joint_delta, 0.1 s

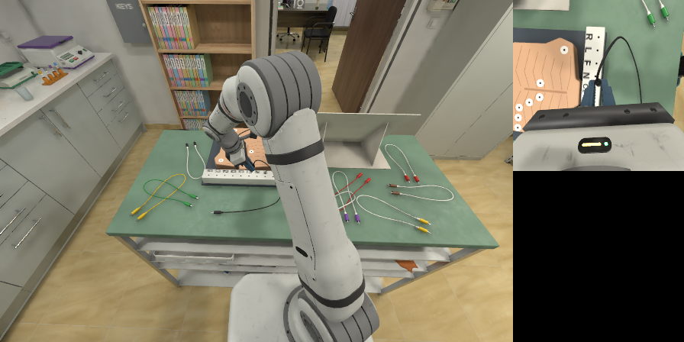R joints -31 31 103 -30 59 132, 536 170 123, 8 -45 -89, -99 -13 -3, 11. Torso joints 541. Base. Head 0 48. Camera 3 150 690, 67 0 -74, 0 -100 0

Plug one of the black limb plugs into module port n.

R495540480443533526489 B500500500
